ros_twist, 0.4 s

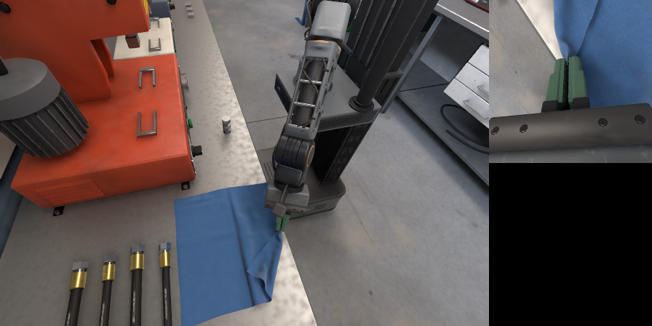R 378 531 23, 22 49 -85, 91 -41 0, 3. Camera 525 728 578, -15 -58 -80, -97 24 1

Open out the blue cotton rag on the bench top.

twist: {linear: {x: 0.024, y: -0.002, z: 0.035}, angular: {x: 0.11, y: 0.15, z: 0.26}}
gripper: {position: 0.006}
